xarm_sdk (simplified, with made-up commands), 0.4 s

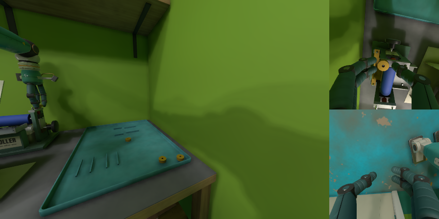R -83 -337 347, 0 0 -100, 34 94 0, 33, tips 0 -26 146, 12 24 147, -12 24 147. L 101 823 974, 0 0 -100, -18 -98 0, 33, tips 0 25 146, 12 -25 147, -12 -24 146. Base. Head 46 11. Camera 170 67 1046, 68 70 -19, 72 -70 0
right.set_servo_cartesian([-82.8, -336.5, 346.6, 180.0, 0.1, 160.0])
right.set_gripper_position(221)
right.move_thumb(0.0, -25.5, 145.6)
right.move_index(11.5, 24.3, 146.6)
right.move_middle(-11.5, 24.3, 146.6)
left.set_servo_cartesian([101.3, 823.1, 974.2, -180.0, -0.1, -10.1])
left.set_gripper_position(220)
left.move_thumb(0.0, 25.5, 145.6)
left.move_index(11.5, -24.6, 146.8)
left.move_middle(-11.5, -24.0, 146.2)
base.move(0.0, 0.0, 0.0)
head.move(45.9, 11.0)

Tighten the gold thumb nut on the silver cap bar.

right.set_servo_cartesian([-82.9, -336.4, 346.7, 180.0, 0.1, 160.0])
right.set_gripper_position(224)
right.move_thumb(0.0, -25.8, 145.7)
right.move_index(11.5, 24.5, 147.1)
right.move_middle(-11.5, 24.5, 147.1)
left.set_servo_cartesian([103.1, 822.5, 974.7, -180.0, -0.1, 27.8])
left.set_gripper_position(225)
left.move_thumb(0.0, 25.8, 145.5)
left.move_index(11.5, -25.1, 146.7)
left.move_middle(-11.5, -24.2, 146.1)
base.move(-0.1, 0.0, 0.0)
head.move(45.9, 10.9)
